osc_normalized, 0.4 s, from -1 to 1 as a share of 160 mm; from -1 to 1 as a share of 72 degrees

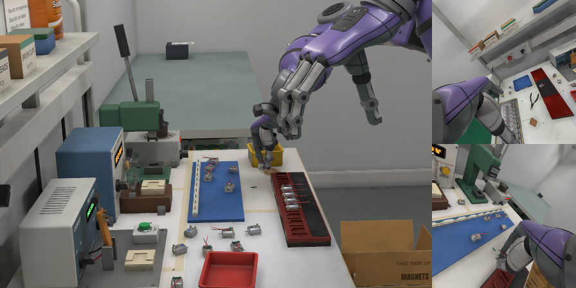R 329 -441 82, -3 -1 -100, 10 -100 1, 7, tips 15 32 124, 15 63 125, 6 44 63, -10 42 56. L 534 264 370, 0 0 -100, -100 0 0, 96, tips 15 12 123, 21 -106 124, 4 -106 125, -13 -107 122. Base. Camera 903 948 570, -30 -91 -28, -95 32 -3

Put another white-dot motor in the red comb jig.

[-0.230, 0.132, -0.109, 0.001, 0.015, -0.275, 1.00, 0.000, 0.000, 0.000, 0.000, 0.000, 0.000, 0.000, 0.000, 0.000, 0.000, 0.000, 0.000, 0.000, 0.000, 0.000, 0.000, 0.000, 0.000, -1.00, 0.000, 0.000, 0.000, 0.000, 0.000, 0.000, 0.000, 0.000, 0.000, 0.000, 0.000, 0.000, 0.000, 0.000, 0.000]
